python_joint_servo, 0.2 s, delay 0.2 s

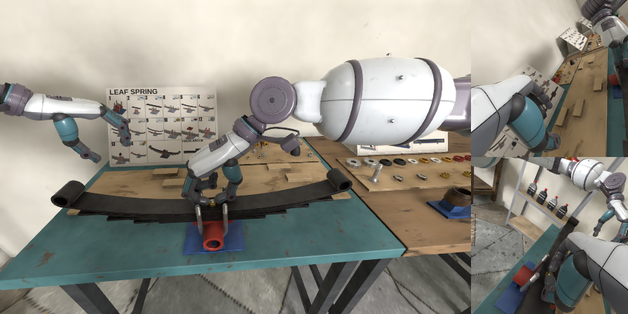R joints 140 44 -97 119 120 -51 -29, 575 27 95, -2 7 -100, -12 99 7, 2, tips 25 42 133, 27 73 136, 9 54 81. L joints -23 105 70 110 116 -46 -20, 719 298 170, 17 -20 -97, -63 73 -26, 57, tips 21 -19 153, 30 -97 155, 6 -96 155. Torso joints 276. Base. Head -4 31. Camera 269 -6 398, 85 -6 -52, -7 -100 0
right.servo_j([2.451, 0.763, -1.687, 2.076, 2.087, -0.883, -0.512])
right.gripper.move(0.002)
right.move_thumb(0.025, 0.042, 0.133)
right.move_index(0.027, 0.073, 0.136)
right.move_middle(0.009, 0.054, 0.081)
left.servo_j([-0.409, 1.841, 1.221, 1.927, 2.030, -0.796, -0.350])
left.gripper.move(0.057)
left.move_thumb(0.021, -0.019, 0.153)
left.move_index(0.030, -0.097, 0.155)
left.move_middle(0.006, -0.096, 0.155)
torso.move(0.276)
base.move(0.000, 0.000, 0.000)
head.move(-0.070, 0.542)

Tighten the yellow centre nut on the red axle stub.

right.servo_j([2.569, 0.794, -1.800, 2.186, 1.827, -0.739, -0.040])
right.gripper.move(0.000)
right.move_thumb(0.026, 0.058, 0.124)
right.move_index(0.031, 0.055, 0.125)
right.move_middle(0.009, 0.055, 0.079)
left.servo_j([-0.406, 1.841, 1.222, 1.927, 2.030, -0.799, -0.349])
torso.move(0.274)
